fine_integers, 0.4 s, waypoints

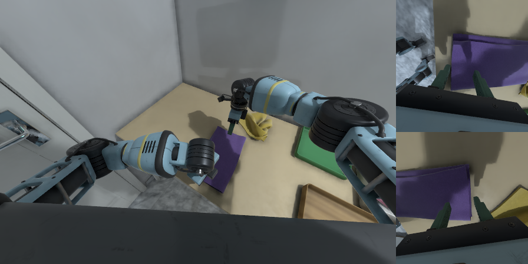R 602 -140 59, -17 5 -98, 92 -34 -17, 54. L 370 -16 59, 17 -10 -98, 79 -58 20, 54. Base. Head 3 52. Camera 172 4 562, 62 3 -78, 5 -100 0
60208,-14045,5882,-24610,-17199,1694,5371,36980,-1578,5889,26467,13407,1616,5376,0,0,0,515,9000

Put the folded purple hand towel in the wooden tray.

60120,-14398,5670,-25132,-15410,1766,5371,36646,-2154,5530,25324,15026,1707,5376,-7,8,0,516,8992
